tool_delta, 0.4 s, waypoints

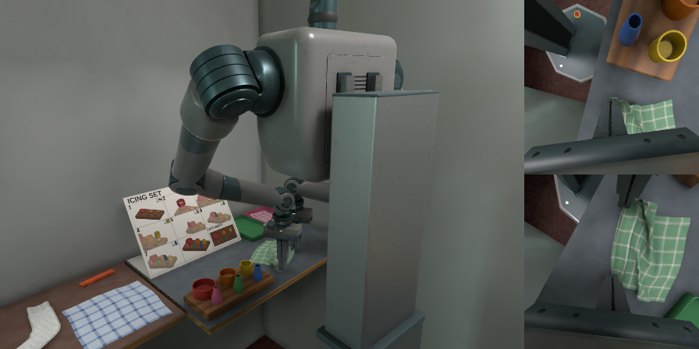R 120 645 1261, 0 100 0, -94 0 34, 2. L 62 645 1107, 0 100 0, -94 0 35, 2. Base. Camera 658, 0 26 97, 100 2 0

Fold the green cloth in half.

R498503469491499504498 L499508470493495503498 B500500500
